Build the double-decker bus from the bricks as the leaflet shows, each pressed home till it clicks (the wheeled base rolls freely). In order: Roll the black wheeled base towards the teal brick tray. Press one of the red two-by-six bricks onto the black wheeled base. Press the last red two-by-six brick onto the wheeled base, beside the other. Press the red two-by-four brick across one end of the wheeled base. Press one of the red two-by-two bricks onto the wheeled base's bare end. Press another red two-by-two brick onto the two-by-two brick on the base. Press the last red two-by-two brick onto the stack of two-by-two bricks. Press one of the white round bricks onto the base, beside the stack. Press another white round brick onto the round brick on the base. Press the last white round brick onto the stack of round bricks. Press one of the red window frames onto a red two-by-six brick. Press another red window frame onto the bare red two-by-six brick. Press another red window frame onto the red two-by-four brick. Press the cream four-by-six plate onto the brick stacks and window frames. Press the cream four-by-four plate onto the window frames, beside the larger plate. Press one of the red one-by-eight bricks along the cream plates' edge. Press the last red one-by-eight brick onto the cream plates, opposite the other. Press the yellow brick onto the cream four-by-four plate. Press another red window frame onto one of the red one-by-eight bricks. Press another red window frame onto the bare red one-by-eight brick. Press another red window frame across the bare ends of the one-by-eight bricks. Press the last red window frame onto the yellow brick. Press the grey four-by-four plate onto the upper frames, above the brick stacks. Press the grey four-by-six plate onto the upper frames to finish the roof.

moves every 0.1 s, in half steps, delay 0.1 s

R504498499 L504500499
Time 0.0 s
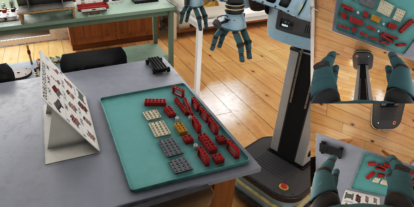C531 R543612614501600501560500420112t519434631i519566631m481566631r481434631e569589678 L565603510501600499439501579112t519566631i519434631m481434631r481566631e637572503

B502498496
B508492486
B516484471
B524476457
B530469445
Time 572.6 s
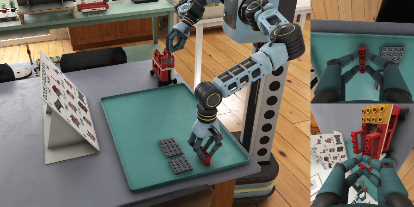C531 R516641613442570458569570521000t519496631i519506630m481507631r481496631e540621711 L539674462501600500406501466009t518512629i519487630m481488631r481513630e604589491

L501478503
R502504501 L500454504
L499420508
L494400517
R501502503 L482404545500506500500
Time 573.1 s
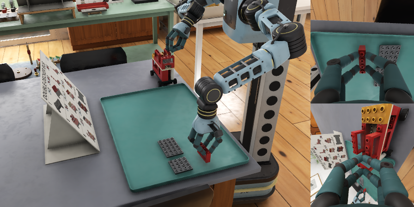C531 R516641613442570458569570521000t519496631i519506630m481507631r481496631e540621711 L539668462500600500406500466009t518512629i519487630m481488631r481513630e606588491

L471422575501516498500
L459446600501528498500
R501504503 L454462615501538498500t500481491
L450472625501544498500
L451478627503546499500
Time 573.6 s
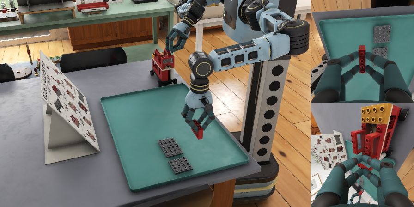C531 R516641613442570458569570521000t519496631i519506630m481507631r481496631e540621711 L533653476501600500403501478009t518512629i519487630m481488631r481513630e607586491

L449480626503548499500
L450482625503548499500
L449482622501548498500
L449482622500548500500
L447480621500548500500
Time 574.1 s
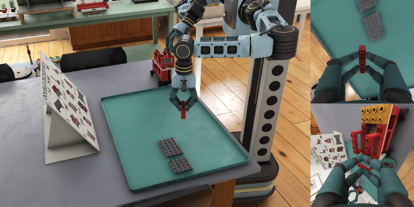C531 R516641613442570458569570521000t519496631i519506630m481507631r481496631e540621711 L523649501502600500401502510009t518512630i519487630m481488630r481513630e598590491

L447480621502548501500e416524515
L447478621503546499500
L449478622501546498500
L450480625501546498500
L449482626500548500500
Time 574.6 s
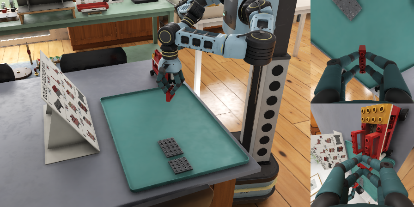C531 R516641613442570458569570521000t519495631i519505630m481507631r481496631e540621711 L512645525503600499409503542009t518512630i519487630m481488630r481513630e581595494

R502502501 L449484626500548500500
L449484626500548500500
L450482625500548500500
L451480623500548500500
L454480622500548500500
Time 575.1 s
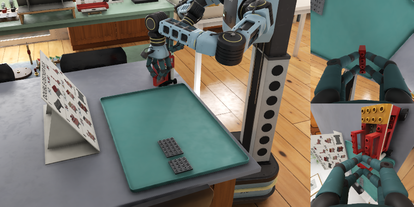C531 R516641613442570458569570521000t519495631i519506630m481507631r481496631e540621711 L502642550503600498428504570009t518512630i519487630m481488630r481513630e561598505

L454480622500546500500
L456480623500546500500
L455478624500546500500
L457478625501544503500
L459480624501540503500
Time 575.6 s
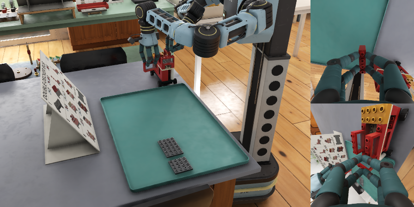C531 R516641613442570458569570521000t519495631i519506630m481507631r481496631e540621711 L492638574504600497455505589009t518512630i519487630m481488630r481513630e544597523

L465488627501528503500
L472496630
L477502632
L482504632
L485504631
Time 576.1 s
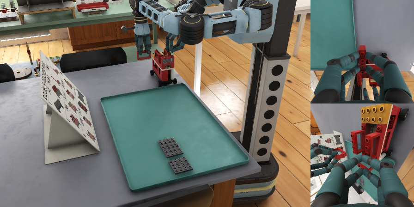C531 R516641613442570458569570521000t519495631i519506630m481507631r481496631e540621711 L485636599504600496472505596009t518512630i519487630m481488630r481513630e534594546

L489502631
L504504627
L525506619
L560510595
L590514569
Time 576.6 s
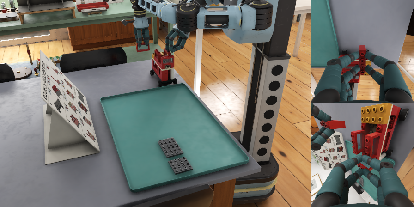C531 R516641613442570458569570521000t519495631i519505630m481507631r481496631e540621711 L484637626503600496472505596009t518512630i519487630m481488630r481513630e534591572

L599518543
L592520524
R501504498 L568524511
L542526504501500498500
L522522499
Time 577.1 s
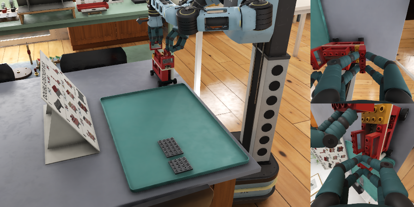C531 R516641613442570458569570521000t519495631i519506630m481507631r481496631e540621711 L500641636501600496472504596009t518512630i519488630m481488630r481513630e534595570

R501502498
hold
hold
hold
hold
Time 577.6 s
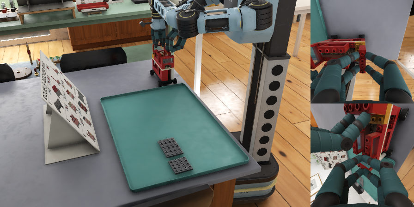C531 R516641613442570458569570521000t519495631i519506630m481507631r481496631e540621711 L503644636502600496472504596009t518512630i519488630m481488630r481513630e534597569

hold
L502500496
L501500494
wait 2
R503504499
hold
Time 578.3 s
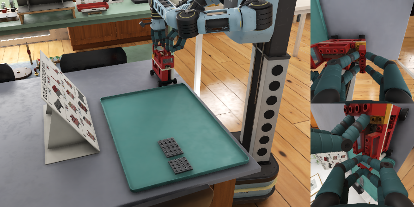C531 R516641613442570458569570521000t519495631i519506630m481507631r481496631e540621711 L503644636502600496472504596009t518512630i519488630m481488630r481513630e534597568

hold
R501502498
hold
L498500499502498501500
R501504498 L496502500
L494502499504498502500
L496502498t500481492m500534476r500467479
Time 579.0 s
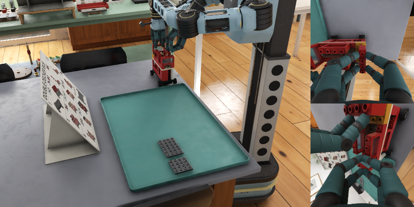C531 R516641613442570458569570521000t519495631i519505630m481507631r481496631e540621711 L502644636502600497472504596009t518512630i519488630m481488630r481513630e534597568

R501502498 L499504497
L501504498
hold
hold
hold
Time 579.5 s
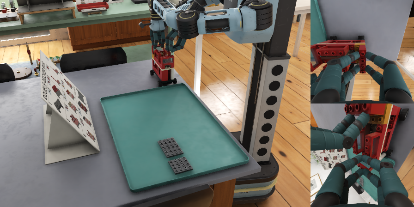C531 R516641613442570458569570521000t519495631i519505630m481507631r481496631e540621711 L502645636502600498471503596009t518513630i519488630m481489630r481513630e534597568

hold
L503498497502498501500
hold
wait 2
R501504498
hold
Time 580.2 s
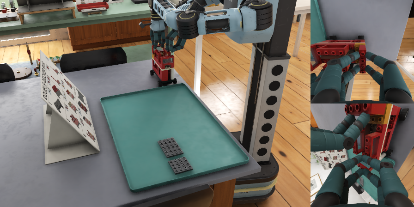C531 R516641613442570458569570521000t519495631i519505630m481507631r481496631e540621711 L502645636502600499470502595009t518513630i519488630m481489630r481513630e534598567

hold
L500500500
L497502501
hold
L500500500
R501502498
hold
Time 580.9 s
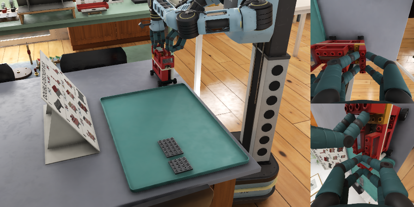C531 R516641613442570458569570521000t519495631i519505630m481507631r481496631e540621711 L502645636502600499470502596009t518513630i519488630m481489630r481513630e534598568

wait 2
L503498497t500480490i500532480r500467478
L503500497
hold
L503502499
L503502499
L503502499
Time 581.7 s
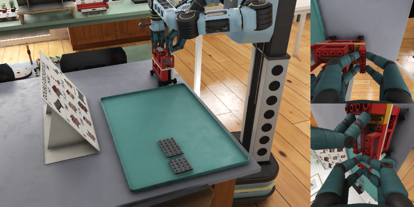C531 R516641613442570458569570521000t519495631i519505630m481507631r481496631e540621711 L502645636502600499470502595009t518513630i519488630m481489630r481513630e534598568

L503502499
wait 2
L501504498
L501508498
L501512498
R501504498 L501514498
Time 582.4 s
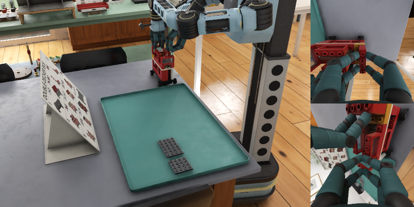C531 R516641613442570458569570521000t519495631i519505630m481507631r481496631e540621711 L502646636501600499470502596008t518513630i519488630m481489630r481513630e534598568

hold
hold
L501512498
hold
L501514498
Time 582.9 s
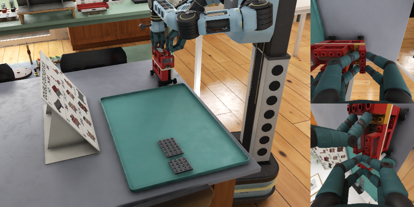C531 R516641614442570458569570521000t519495631i519505630m481507631r481496631e540621711 L502646636501600499471502596008t518513630i519488630m481489630r481513630e534598568

hold
hold
L501516498
Lt500478488i500532479m500533479r500468480
hold
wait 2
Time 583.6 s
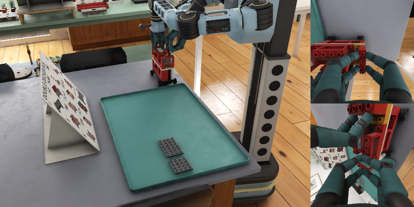C531 R516642613442570458569570521000t519495631i519505630m481507631r481496631e540621711 L502647636501600499471502596008t518512630i519488630m481489630r481513630e534598568

R501504498 L500502500
L500504500
R501502498 L500504500
L501502498t500484492i500526486m500526485r500475486
Lt500494498i500509496m500509496r500491496
Lt500501500i500499500m500499500r500501500
